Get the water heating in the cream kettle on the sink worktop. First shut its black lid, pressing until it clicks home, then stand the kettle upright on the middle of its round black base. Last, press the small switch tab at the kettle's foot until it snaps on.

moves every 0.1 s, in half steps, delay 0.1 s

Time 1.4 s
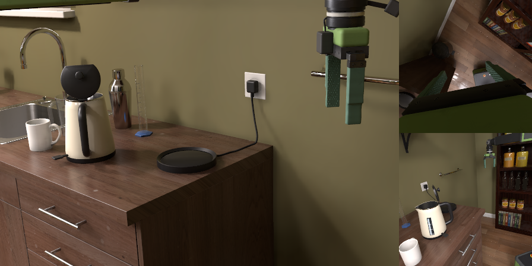C517 R560560477500600500504500400110e537493467

hold
R499500504
R496500511501496498500
R491500524501494498500
R485500535500490496500
R478500547500486494500
R472500558501482492500
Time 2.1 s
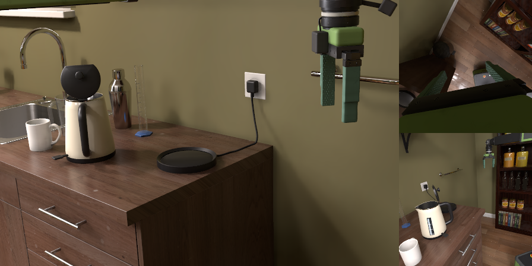C517 R558560481502600500508500400110e535493470

R466498569502480490500
R459498581502476490500
R453498592502472488500
R447496602505470487500
R442496606505468487500
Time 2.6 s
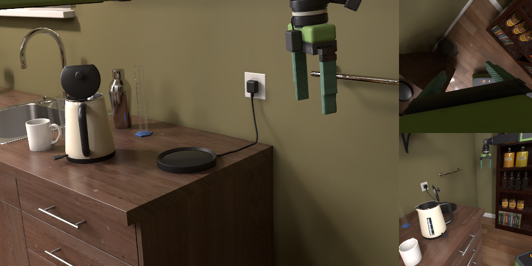C517 R550560496509600502524500403110e524493481

R436496609505468487500
R431494607505466487500
R427494605507466486500
R423492604509466486500
R421492603509466486500
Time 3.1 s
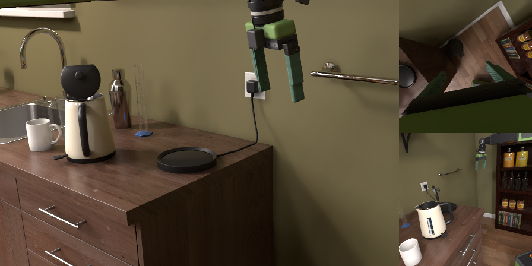C517 R537559518517598508546500411110e507493496

R420492602509468488500
R416490599509468488500
R413490596510466489500
R412488593512466490500
R409488590512466490500
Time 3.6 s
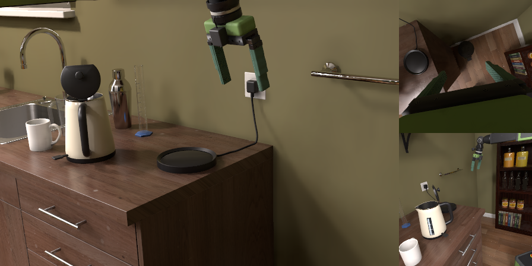C517 R521557536522596518563500422110e488493507

R407488589512466490500
R404486586512466490500
R401486583512466492500
R403486577514468492500
R405486572513470494500
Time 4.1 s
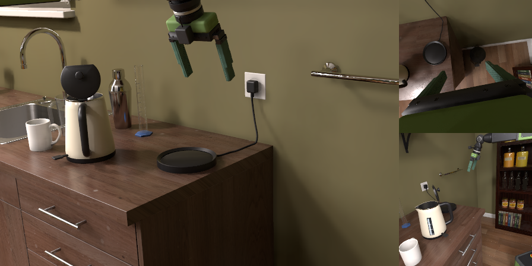C517 R500555555523592532581500442110e471493514

R413486564513472494500
R420488556510476495500
R432488545510478495500
R443490539508482496500
R455492528507486498500
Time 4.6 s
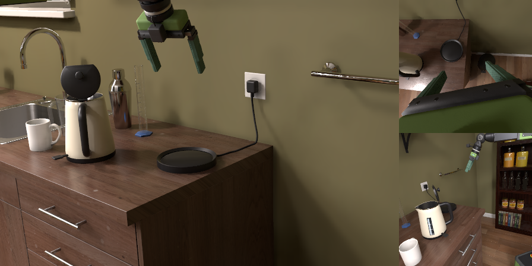C517 R483552567520588543590500457110e457493517

R465494521504490500500
R476496513504492500500
hold
R495498502
R499500502500500500500
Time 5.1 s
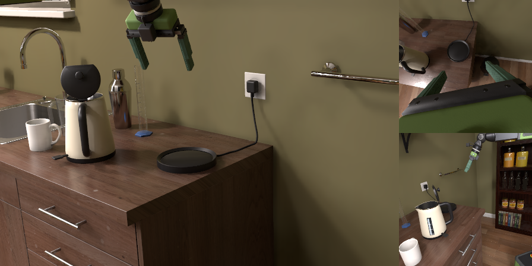C517 R477551571518587547593500463110e452493518

hold
hold
hold
R501508498e501508498
R501522498e501522498
R500542500e502540501
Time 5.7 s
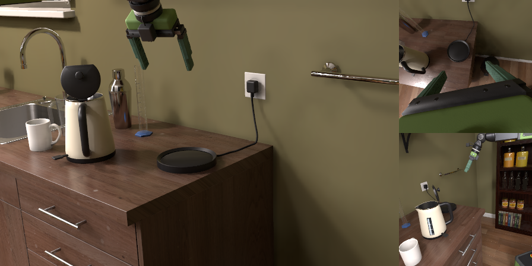C517 R477551571518587547593500463110e452493518

R500558500e502552505
R500572500e505558510
R500572500e504560508
R500572500e504560506
R500568500e503560503
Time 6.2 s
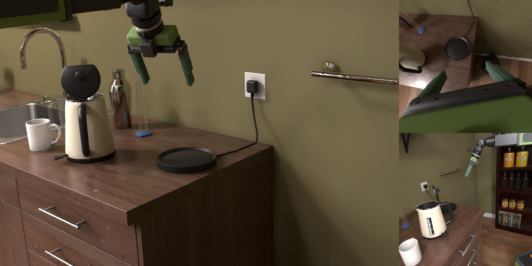C517 R477562571518587545593500463110e452503519

R500568500e502560501
R502566501e502560501
R502568501e502560501
R502562501e501560498
R500552500e496556492
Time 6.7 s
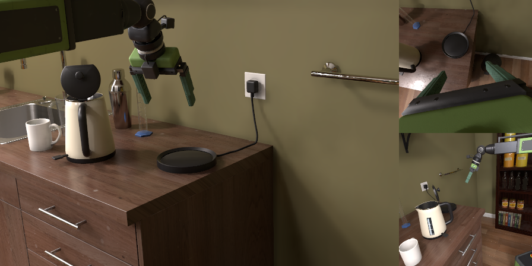C517 R477574571518587545593500463110e452516519

R500534500e496540492
hold
hold
hold
R492500504500498500500
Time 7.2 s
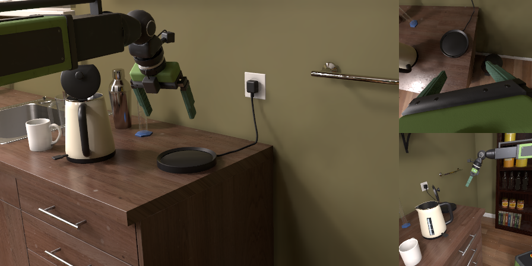C517 R477581571518587547593500463110e452523518

R484498509500496500494
R468498516503494499500
R457496525503492499490
R440496535504490500500
R428494544504486500493
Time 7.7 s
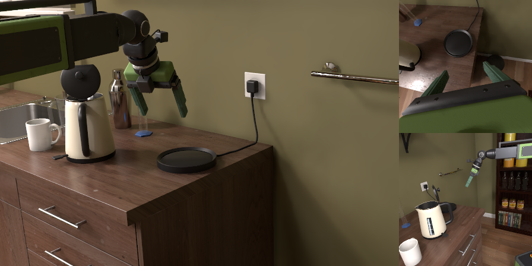C517 R472581574517586548594500466098e449523519

R416494550504484500500
R406492553505482498493
R403492554507482498500
R403492554507482498493
R403492554506480500500
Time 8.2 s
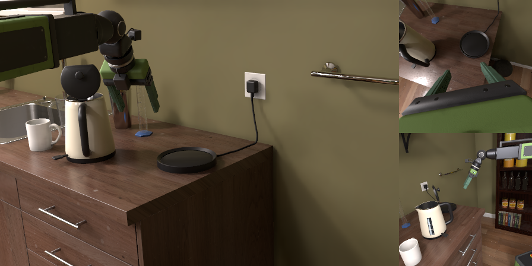C517 R454579584513584553597500477078e437523525

R405492556506480500492
R403492556506480500500
R403492556506482500493
R401490555506482500500
R403490554506482500494
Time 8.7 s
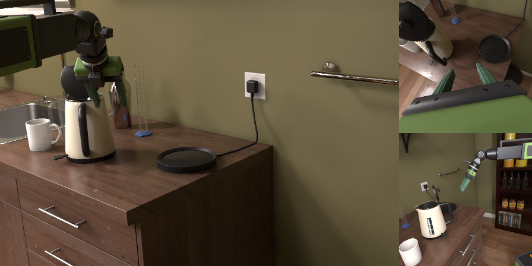C517 R436578594506582557599500489062e424523532

R409490552506482500500
R414492547506482500496
R426492543506484500500
R437494537504488501500
R453494530504490501500
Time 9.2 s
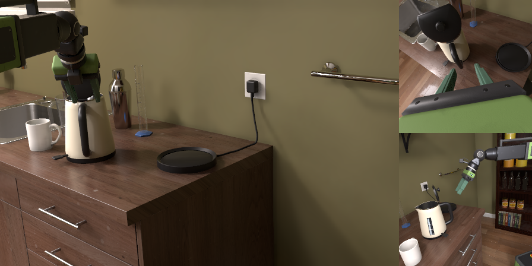C517 R417576605499580561600500502052e413523539

R465496521
R481496512502496501500
R490498505502498501497
R497498501500498500497
hold
